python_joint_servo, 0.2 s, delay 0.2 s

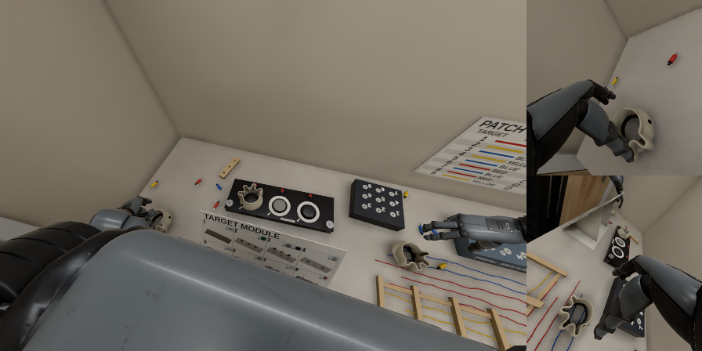R joints 43 101 -90 84 -24 63 52, 392 -469 218, 0 0 -100, 8 100 0, 96, tips 17 -13 122, 29 102 125, 6 107 125, -13 40 67. L joints -52 17 14 122 5 -45 42, 218 520 97, 0 0 -100, -68 -73 0, 96, tips 17 11 123, 29 -105 124, 6 -105 124, -13 -40 66. Torso joints 817. Base. Head 17 57. Camera 116 20 758, 52 16 -84, 29 -96 0
right.servo_j([0.755, 1.769, -1.565, 1.459, -0.423, 1.105, 0.911])
right.gripper.move(0.096)
right.move_thumb(0.017, -0.013, 0.122)
right.move_index(0.029, 0.102, 0.125)
right.move_middle(0.006, 0.107, 0.125)
right.move_ring(-0.013, 0.040, 0.067)
left.servo_j([-0.908, 0.292, 0.252, 2.123, 0.084, -0.784, 0.725])
left.gripper.move(0.096)
left.move_thumb(0.017, 0.011, 0.123)
left.move_index(0.029, -0.105, 0.124)
left.move_middle(0.006, -0.105, 0.124)
left.move_ring(-0.013, -0.040, 0.066)
torso.move(0.817)
base.move(0.000, 0.000, 0.000)
head.move(0.299, 1.000)

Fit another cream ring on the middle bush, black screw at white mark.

right.servo_j([0.755, 1.769, -1.565, 1.458, -0.422, 1.106, 0.910])
right.move_index(0.030, 0.106, 0.123)
right.move_ring(-0.013, 0.040, 0.066)
left.servo_j([-0.892, 0.279, 0.243, 2.088, 0.065, -0.762, 0.724])
left.move_middle(0.006, -0.105, 0.125)
